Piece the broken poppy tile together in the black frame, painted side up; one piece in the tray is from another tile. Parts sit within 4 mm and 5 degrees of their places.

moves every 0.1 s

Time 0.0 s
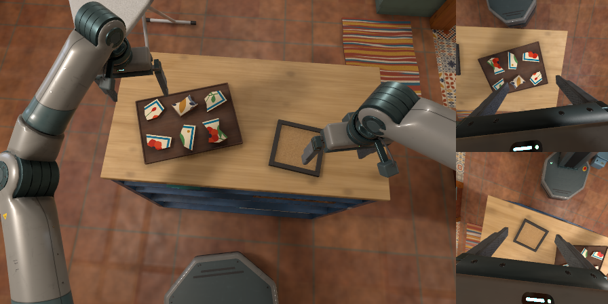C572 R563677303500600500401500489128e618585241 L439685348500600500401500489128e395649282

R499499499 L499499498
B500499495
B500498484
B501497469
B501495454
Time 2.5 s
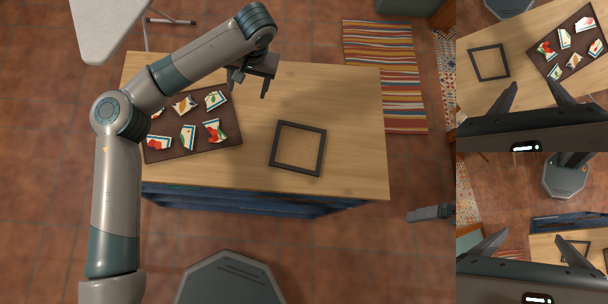C572 R621677261500600500405500532128e644585182 L512693356499600501403499525081e442646313

L424534504499489499500
L424534506499489500500
L424533507499489500500
L422533508500489500500
L421533507500489500500e442515480
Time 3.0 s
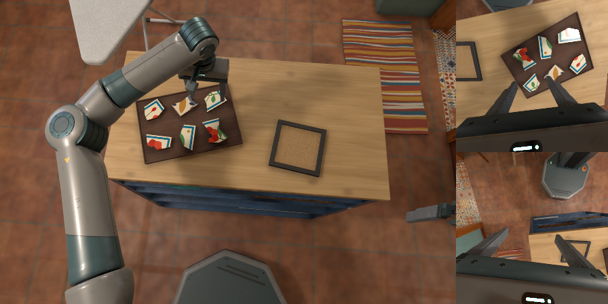C572 R620677261500600500405500532128e644585182 L480708359500600500400500509081e416654308

L421533507500489500500
L421531508500489500500
L423532508500489500500
L424532508500489500500
L429533507500489501500
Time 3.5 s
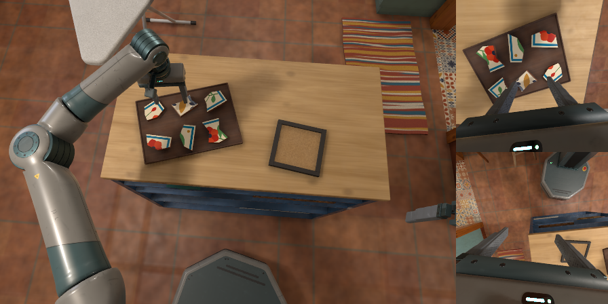C572 R620677261500600500405500532128e644585182 L450721362501600500400501494081e395660299

L436532506500491501500
L452532504500493501500
L469530502
L484524501
L493516500
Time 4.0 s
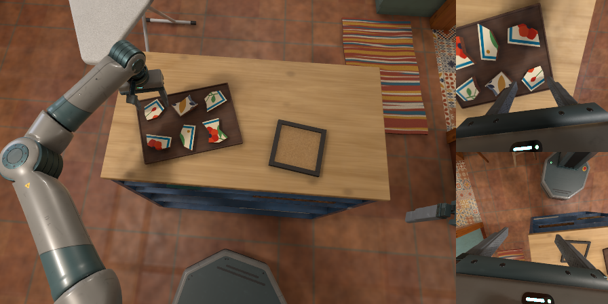C572 R620677261500600500405500532128e644585182 L434733364500600499401500486081e387664293

L497508499
hold
hold
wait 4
L501498498
Le501496501
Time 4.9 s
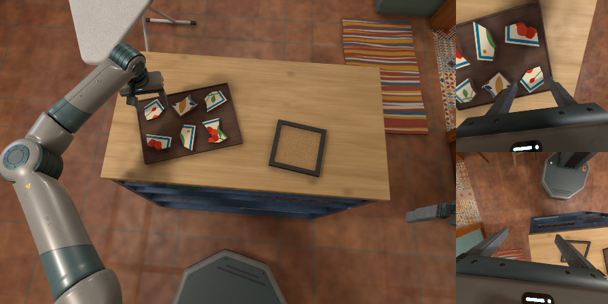C572 R620677261500600500405500532128e644585182 L434735364500600500401500486081e386665293

L501498498
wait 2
L500498499
hold
L500499499
L500502499500499500500
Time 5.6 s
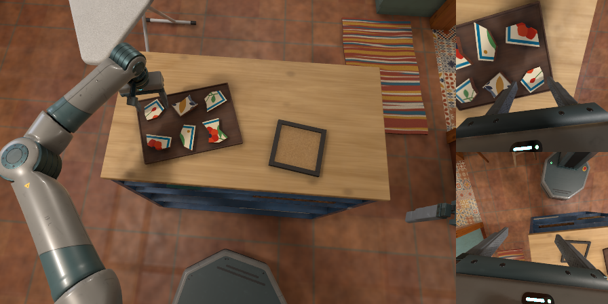C572 R620677261500600500405500532128e644586182 L434734363500600500401500486081e386664293

L500506499
L500511498
L500513498
L500513498
L500511499
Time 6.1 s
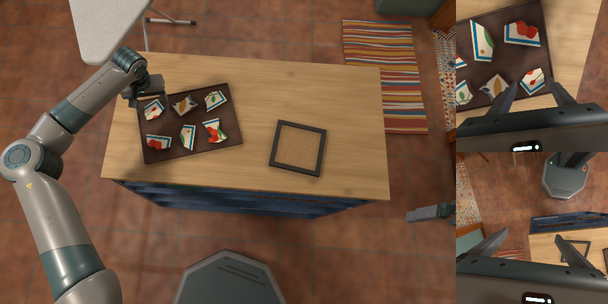C572 R620677261500600500405500532128e644586182 L434738363500600500401500485081e386666293

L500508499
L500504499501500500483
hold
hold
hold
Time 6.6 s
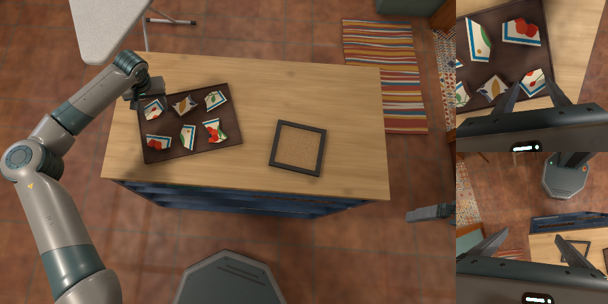C572 R620677261500600500405500532128e644586182 L434741363500600500401500485068e386667293

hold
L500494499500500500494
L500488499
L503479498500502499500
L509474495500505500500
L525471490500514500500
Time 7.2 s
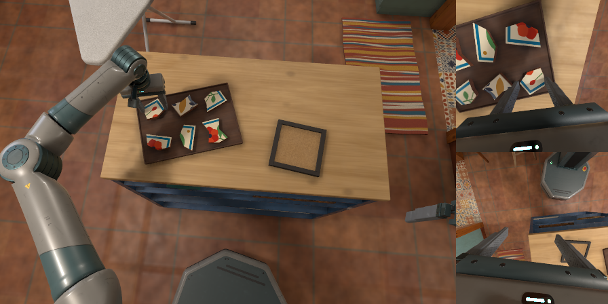C572 R620677261500600500405500532128e644586182 L435735363500600500401500488069e386665293

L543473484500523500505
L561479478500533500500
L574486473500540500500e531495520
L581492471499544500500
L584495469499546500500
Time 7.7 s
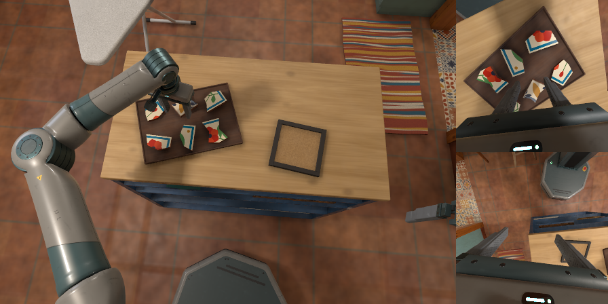C572 R620677261500600500405500532128e644585182 L460729355500600500406500535064e394663298

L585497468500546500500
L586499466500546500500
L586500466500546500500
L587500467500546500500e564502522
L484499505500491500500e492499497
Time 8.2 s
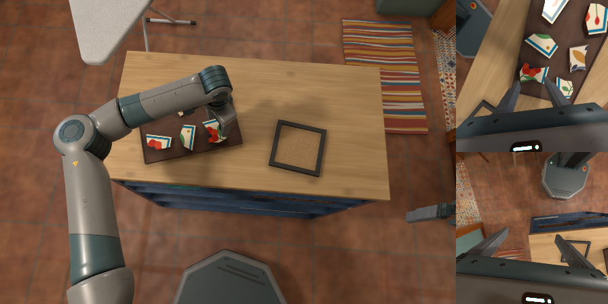C572 R620677261500600500405500532128e644585182 L494729343499600500443499582064e414665307

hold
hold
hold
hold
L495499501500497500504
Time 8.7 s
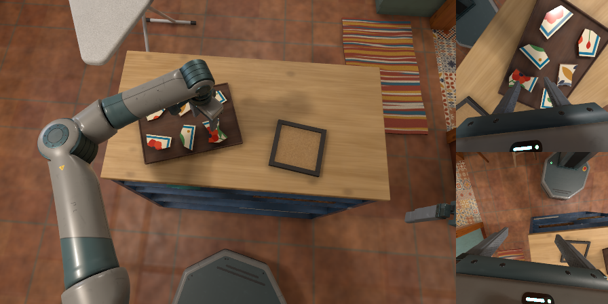C572 R620677261500600500405500532128e644585182 L480728348500600500425500566064e407664305

L490498502500495500509
L473497506500487500500
L456495511500478499504
L439495516500469499500
L428495520500463500504
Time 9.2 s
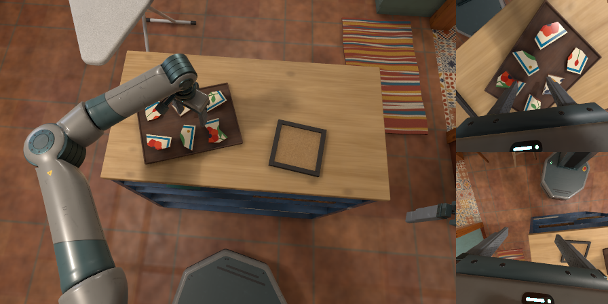C572 R620677261500600500405500532128e644585182 L466727351500600500411500546081e400664301

L423498523500459500500
L423501525500458500500e468497481
L427504524500460500500e473497483
L434506520500465501500
L451508513501474501500
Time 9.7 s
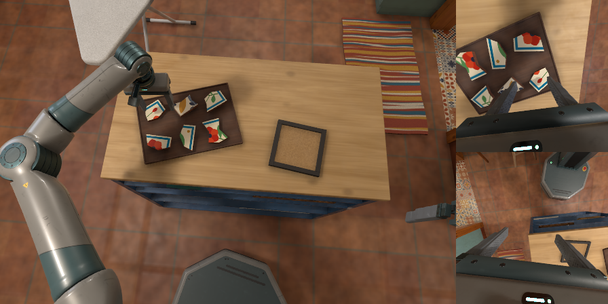C572 R620677261500600500405500532128e644585182 L440728360501600499400501499081e387663293

L468509507501483501500
L483508503
L492506501
hold
hold
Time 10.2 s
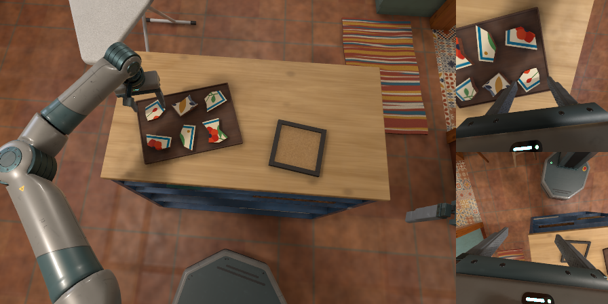C572 R620677261500600500405500532128e644585182 L432732362500600500401500484081e384664291

L500499499500500500500
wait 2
L501501499
L502503499500501500500
L505508500500502500500
L508511501500503500500
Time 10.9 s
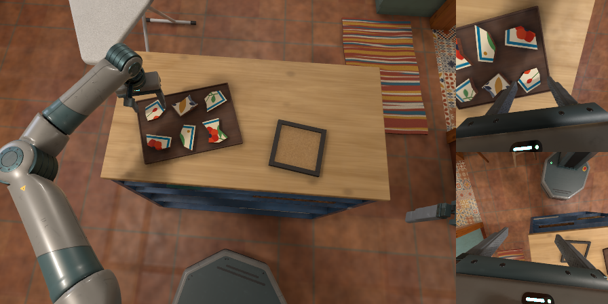C572 R620677261500600500405500532128e644585182 L432733362500600500401500485081e384664292

L508511501500503500500
L507510501
L504510500
L502511500
L500511499
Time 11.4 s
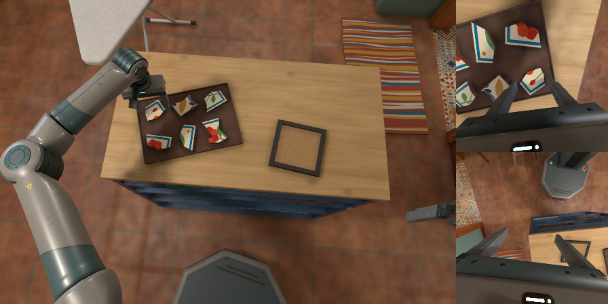C572 R620677261500600500405500532128e644585182 L435738363500600500401500487081e386666293

L500510499
L500508499
L500505499500501500483
hold
hold
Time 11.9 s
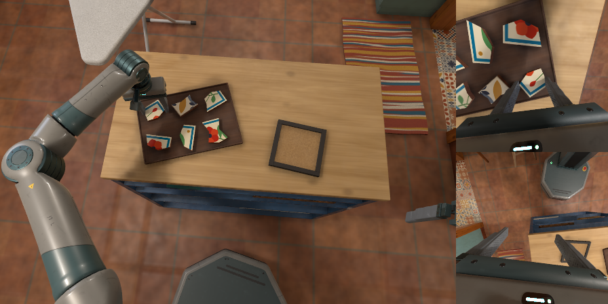C572 R620677261500600500405500532128e644585182 L435741363500600500401500488068e387668293

hold
L500500498500500500494
L500495498
L500488498
L503480498501502500500
L510475496501505500500
L526473490500514500500
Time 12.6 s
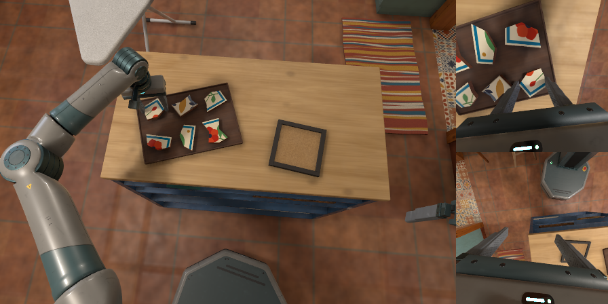C572 R620677261500600500405500532128e644585182 L435737362500600500401500490068e386666293

L544474484500523500500e516490512
L561480478500533500500
L573487472500539500500
L579492470500543500500
L583496469499545500500
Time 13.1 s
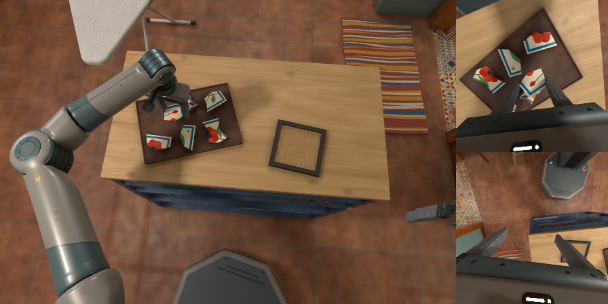C572 R620677261500600500405500532128e644585182 L458730355500600500405500531068e394664298

L586497469499546500500e549502524
L587498469500546500500e556501525
L588497469500546499500e558500523
L587496469500546499500e562502521
L585497468500546499500e566502519
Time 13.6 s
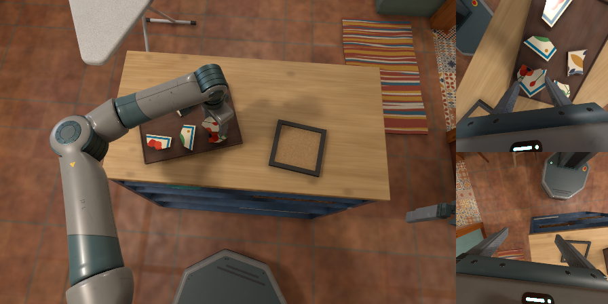C572 R620677261500600500405500532128e644585182 L488729345500600500436500577068e415665307

L583497468500546500500e568501516
L583498469500546500500e572500513
L584498469500546499500e575498510
L585498469500545499500
L585498468501545499500
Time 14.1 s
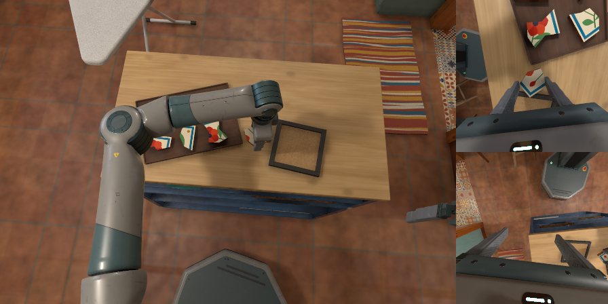C572 R621677261500600500405500532128e644585182 L525729333500600499499501600068e442664313

L585501468501546499500
L583504468501545499500
L578507470500542499500
L568510472500537499500e568501486
L550512479501528499500e551504487
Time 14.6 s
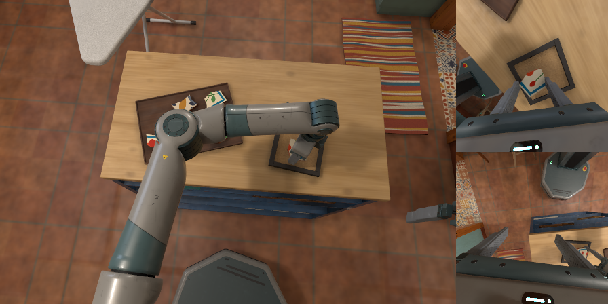C572 R621677260500600500405500532128e644586182 L557731321500600499555501584068e472665310

L532512486501518499500e533505490
L516509493
L506507496
L501503499
L500501499500501500500
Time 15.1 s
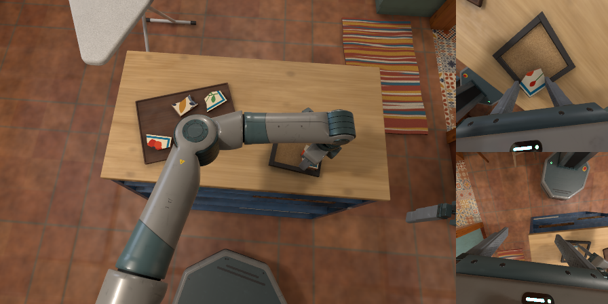C572 R620677261500600500405500532128e644585182 L565735318500600500567500574068e480666308

hold
L499499499
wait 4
L498498500
L497498500
L496498500
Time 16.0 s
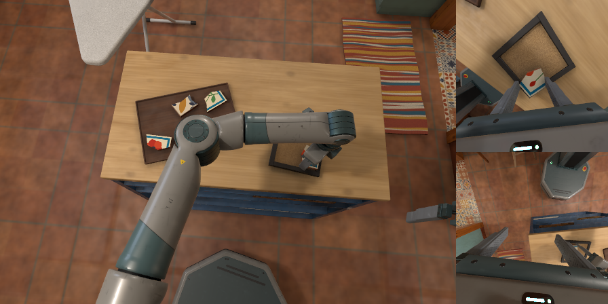C572 R621677260500600500405500532128e644585182 L566735318500600500568500573068e481666308

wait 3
L499499499
hold
L499500500
L499501501
L499503502500499500500
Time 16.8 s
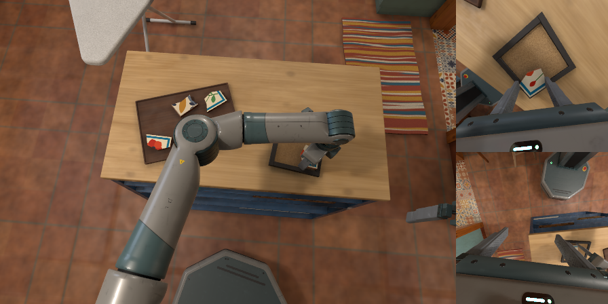C572 R621677260500600500405500532128e644585182 L565735318500600500568500573068e480667308

L499505501
L499506500
L499506500
L499505499
L499505499
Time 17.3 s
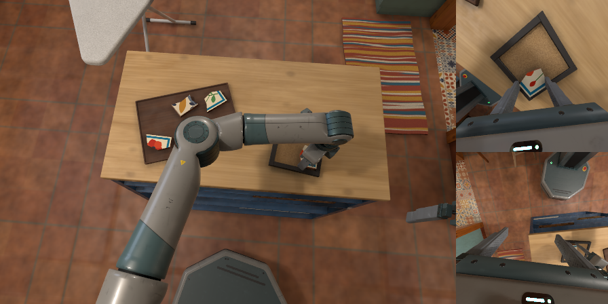C572 R621677260500600500405500532128e644585182 L565738319500600500567500574068e480668308

L499505499
L499505499
L499504498
L500502497
L500501496
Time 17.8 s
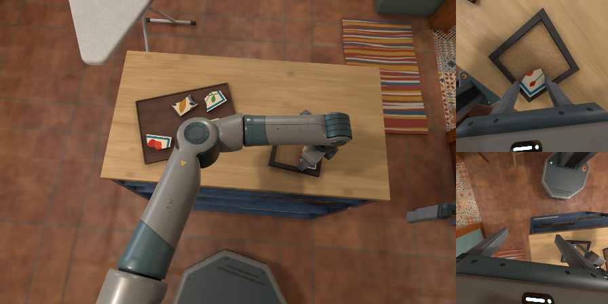C572 R621677260500600500405500532128e644585182 L565740319500600500567500574068e481669308

hold
hold
hold
L499500499500500499514
L499500499500500499505
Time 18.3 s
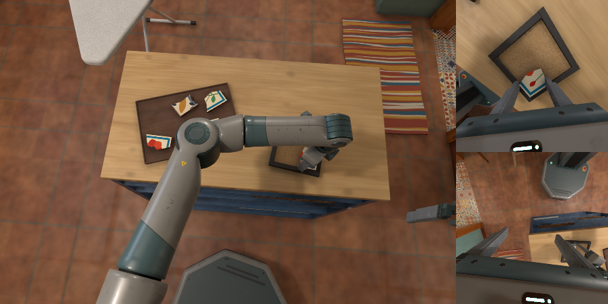C572 R621677260500600500405500532128e644585182 L566740318500600500567500574082e481669307

L499499499
L498494499500500500500
L498488499
L495483502500499500500
L492480505500497500497
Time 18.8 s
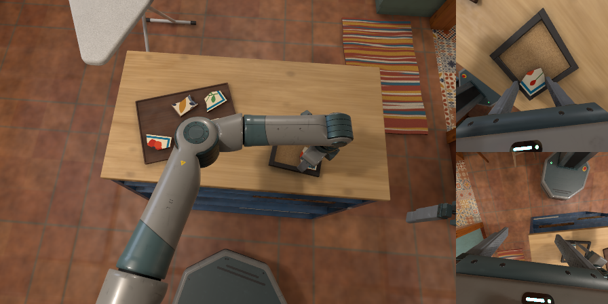C572 R621677260500600500405500532128e644585182 L565738318500600500567500574073e480668308

L479478513500491500507
L464477523500484500500
L447481535500476500500e454491512
L436488544500470500500e446492512
L429494550500466500500
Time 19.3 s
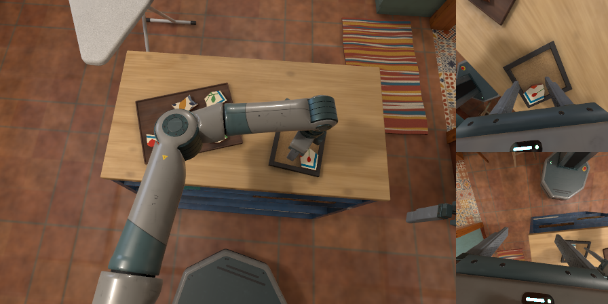C572 R621677260500600500405500532128e644585182 L551730328500600500549500587070e467665311

L426497552499465500500
L426499553499464500500
L426500553500464500500
L426501553500464500500e453499500
L425501554500464500500
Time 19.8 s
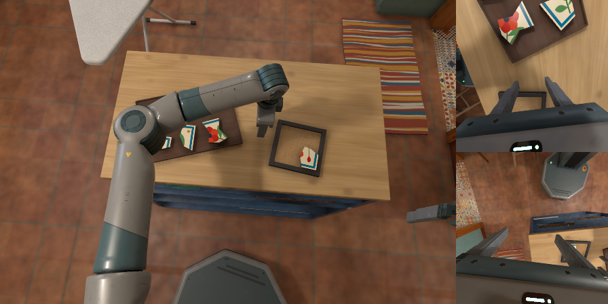C572 R621677260500600500405500532128e644586181 L526730346501600500508500600070e445665313

L424502554500464500500
L424503554500464500500
L429506550500467501500
L436508545501470501500
L451509534501477501500e490501499
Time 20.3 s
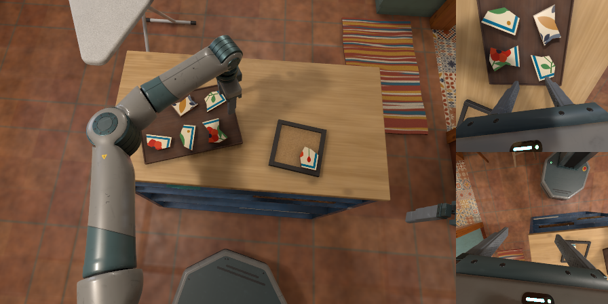C572 R620677261500600500405500532128e644585182 L495732368501600499458501591070e431665312

L467509523501485500500
L482507512501492500500
L491504505
L496502501
hold
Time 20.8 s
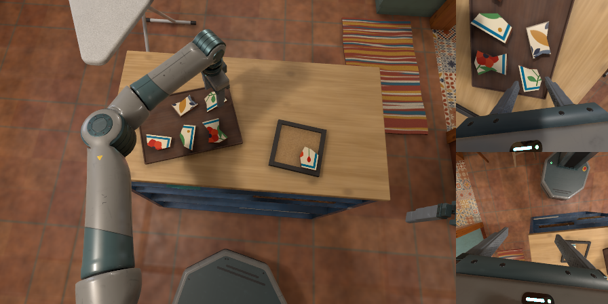C572 R620677261500600500405500532128e644585182 L486735374501600500446501584070e428665311

hold
hold
hold
hold
L501499499
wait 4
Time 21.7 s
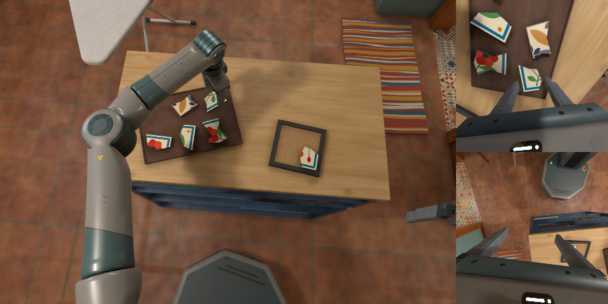C572 R620677261500600500405500532128e644585182 L487735375500600500446500584070e429665311

L499503498
L499506497
L499510497
L499511497
L499511498
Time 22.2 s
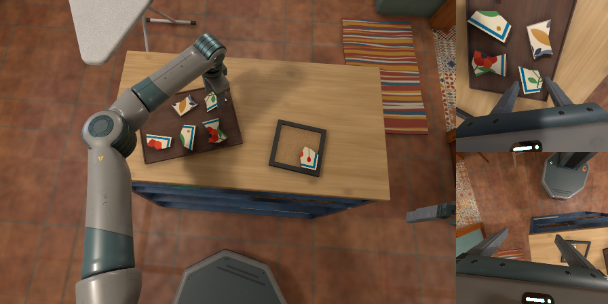C572 R620677261500600500405500532128e644585182 L487738374500600500446500584070e428667311

L499509499
L499506499
L500503499500500500483
hold
L500500499
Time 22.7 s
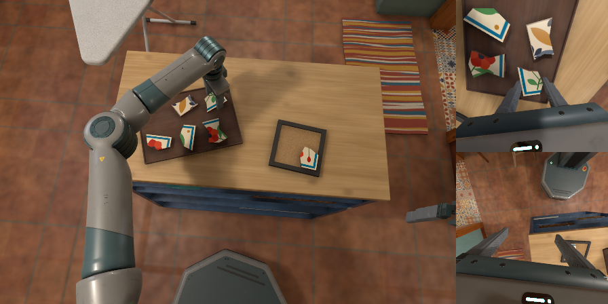C572 R620677260500600500405500532128e644585182 L487741374500600500446500584057e429668311

hold
L500499499
L500494499500500500494
L500488498
L503480497500499500500
L508474494500497500500
L522471487500493500500
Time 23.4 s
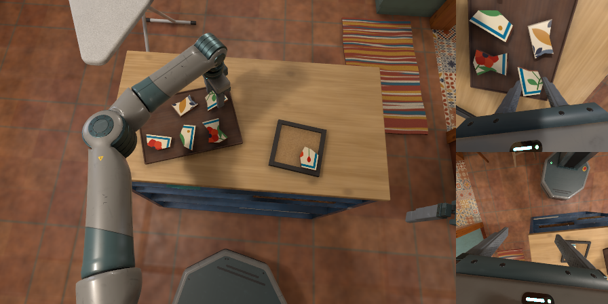C572 R620677261500600500405500532128e644585182 L487737374500600500445500584057e429666311

L537472479500490500500
L555479472500486500500e531492505
L566485468500483500500e542494506
L574492465500481500500e549499504
L576497463499480500500e556501503
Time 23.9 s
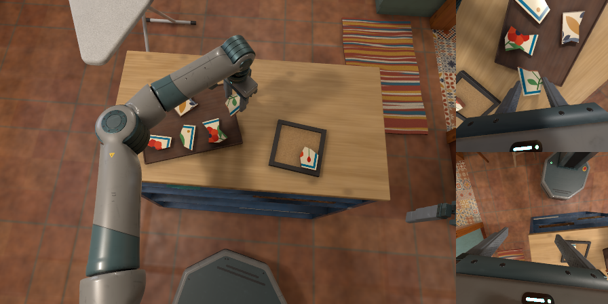C572 R620677261500600500405500532128e644585182 L505729365500600500432500574057e439663313

L577500462499480500500e558503500
L578501461500480500500e562502498
L579499461500480499500
L579499461500479499500
L578501461500479499500
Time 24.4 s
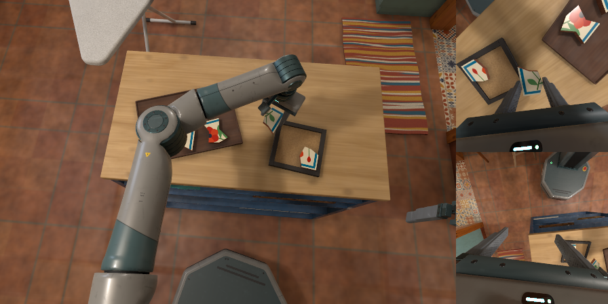C572 R621677261500600500405500532128e644585182 L539729350500600500413500550057e462664312

L577504461500480499500
L572507464500482499500
L564509469500484499500e563503480
L547511478501488500500
L530511486501492500500
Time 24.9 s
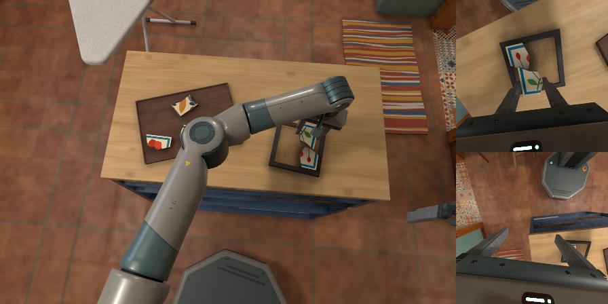C572 R621678260500600500405500532128e644585182 L566732337500600499404500528057e487666306

L514508493
L505506497
L501502498500499499500
hold
hold
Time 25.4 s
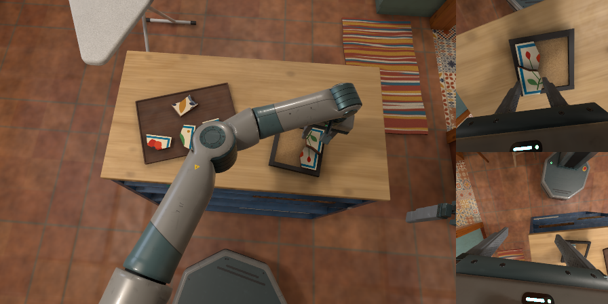C572 R620677261500600500405500532128e644585182 L570735336500600500403500524057e491667304

L499499499
hold
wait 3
L497498499
hold
hold
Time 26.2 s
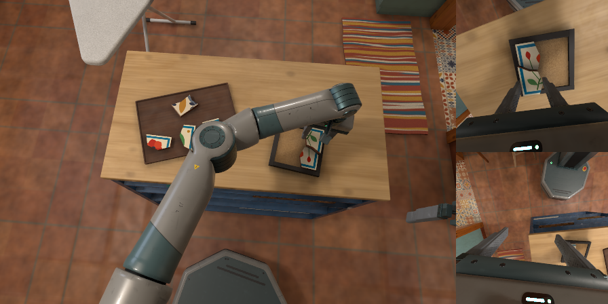C572 R621677260500600500405500532128e644586182 L570735336500600500403500524057e490667304

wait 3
L499500500
L498501501
L498503501
L498504500
L498505499
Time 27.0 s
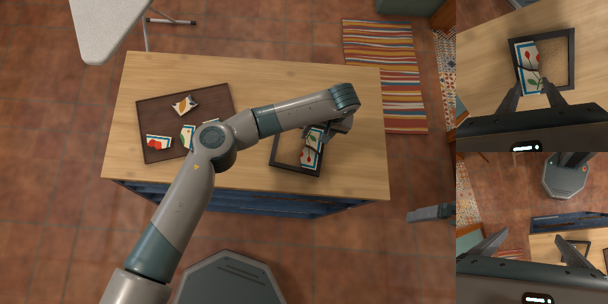C572 R621677260500600500405500532128e644586182 L570736336500600500403501524057e490668304

L497505497
L498505497
L498505498
L499505499
L499504500
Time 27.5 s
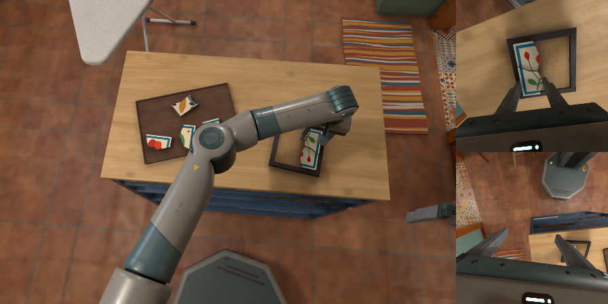C572 R621677260500600500405500532128e644586182 L570739336500600500403500524057e490669304

L500503500
L500502501
hold
hold
hold
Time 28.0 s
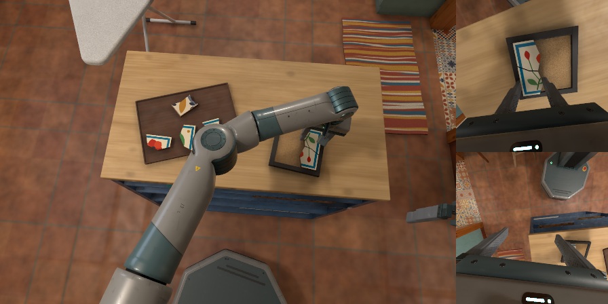C572 R621677260500600500405500532128e644586182 L570740336500600500403500524057e491670304

L499499500501500500515
L499499500501500500506
hold
L499499499500500500500
L499498499
L499493499
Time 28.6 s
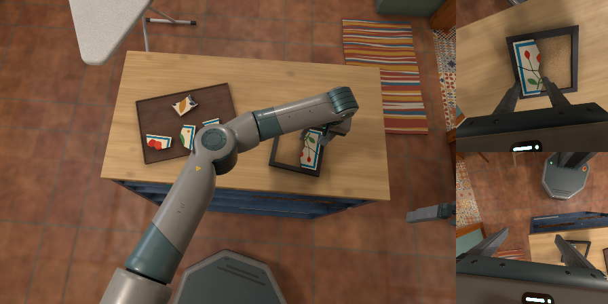C572 R621677260500600500405500532128e644586182 L570740336500600500403500524063e491670304

L498487499
L495481499
L488478499500499500503
L472477501
L455478502500498500496
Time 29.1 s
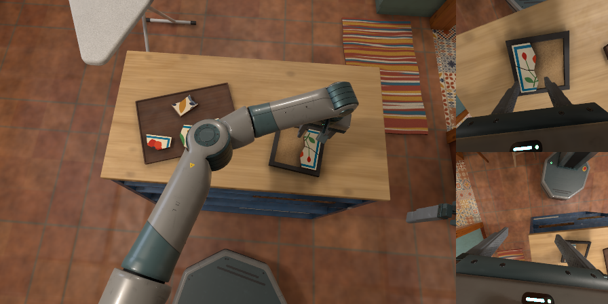C572 R621677260500600500405500532128e644586182 L566733336500600500403500523066e487667306

L436482504500497500500e434496520
L422487504e424497520
L414492503499497500500
L410495502499497500500
L410497500499496500500
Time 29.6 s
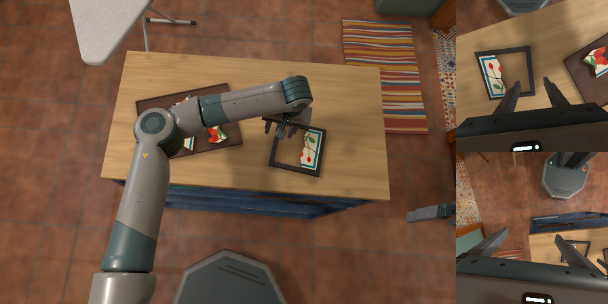C572 R620677261500600500405500532128e644586182 L536729338501600501402501519062e458666313

L411499499499496500500
L411501499499496501500e419502494
L411502500499496501500e420501489
L410502501e422499485
L409502502499497500500e422499480
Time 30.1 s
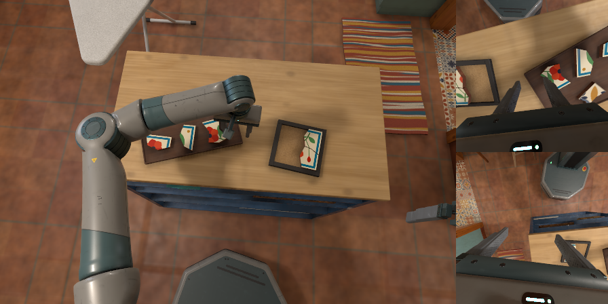C572 R620677261500600500405500532128e644585182 L505729338501600501401501515062e425667310

L409504502499497500500e425500476
L410506502499496501500e428500472
L417509501499496501500e436500471
L428509500e447500473
L447509499500498500500e462499479
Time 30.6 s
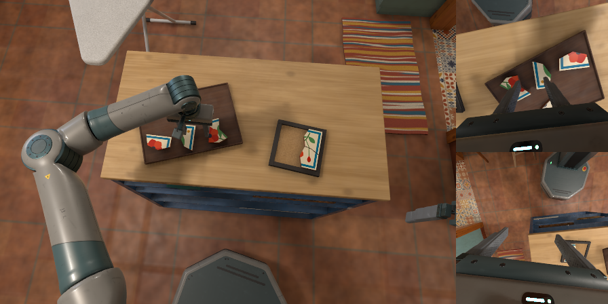C572 R620677261500600500405500532128e644585182 L470732339501600500401501510062e397667299

L465509499
L481507499
L492505499
hold
L499501499
